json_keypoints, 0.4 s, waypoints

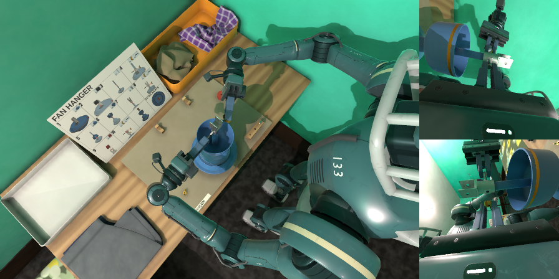R 408 13 327, -45 89 -9, 17 -1 -99, 12. L 421 122 326, -9 -100 0, -1 0 100, 9. Base. Camera 280 296 1059, 17 -25 -95, -82 -58 0
{"right": {"points": [462.0, -93.4, 338.4, 404.9, 13.2, 343.0, 410.3, 12.7, 311.8]}, "left": {"points": [431.8, 241.0, 325.7, 420.5, 121.6, 340.4, 420.8, 121.5, 311.6]}, "base": [0.0, 0.0, 0.000]}

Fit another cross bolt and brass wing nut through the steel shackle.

{"right": {"points": [462.1, -93.3, 338.4, 405.9, 13.2, 337.2, 409.3, 12.9, 317.5]}, "left": {"points": [431.3, 232.9, 325.6, 420.0, 113.4, 336.2, 420.2, 113.4, 315.8]}}
